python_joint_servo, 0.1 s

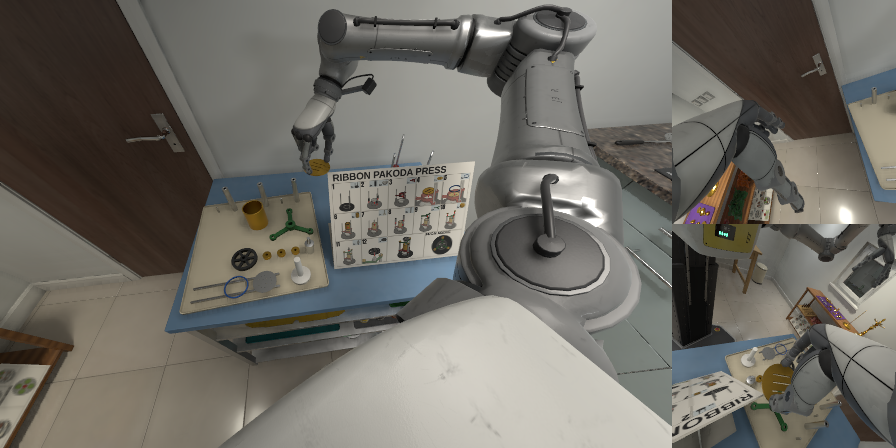R joints 82 81 -72 108 137 -73 -62, 535 -282 301, -6 -1 -100, -21 98 1, 32, tips 13 17 134, 17 82 135, 7 49 68, -11 46 60. L joints 62 69 -19 124 75 -106 57, 583 314 465, 0 0 -100, -100 0 0, 104, tips 9 10 133, 25 -112 135, 7 -113 135, -11 -113 131. Torso joints 748. Base. Head -35 50. Camera 118 -44 642, 52 -37 -77, -57 -82 0
right.servo_j([1.435, 1.414, -1.251, 1.879, 2.385, -1.277, -1.076])
right.gripper.move(0.032)
right.move_thumb(0.013, 0.017, 0.134)
right.move_index(0.017, 0.082, 0.135)
right.move_middle(0.007, 0.049, 0.068)
right.move_ring(-0.011, 0.046, 0.060)
left.servo_j([1.075, 1.209, -0.324, 2.170, 1.312, -1.856, 0.993])
left.gripper.move(0.104)
left.move_thumb(0.009, 0.010, 0.133)
left.move_index(0.025, -0.112, 0.135)
left.move_middle(0.007, -0.113, 0.135)
left.move_ring(-0.011, -0.113, 0.131)
torso.move(0.748)
base.move(0.000, 0.000, 0.000)
head.move(-0.611, 0.879)

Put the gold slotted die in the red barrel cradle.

right.servo_j([1.399, 1.513, -1.245, 1.801, 2.409, -1.336, -1.113])
right.gripper.move(0.017)
right.move_thumb(0.013, 0.027, 0.133)
right.move_index(0.017, 0.073, 0.133)
right.move_ring(-0.011, 0.046, 0.061)
left.servo_j([1.075, 1.208, -0.325, 2.171, 1.310, -1.856, 0.993])
head.move(-0.609, 0.879)
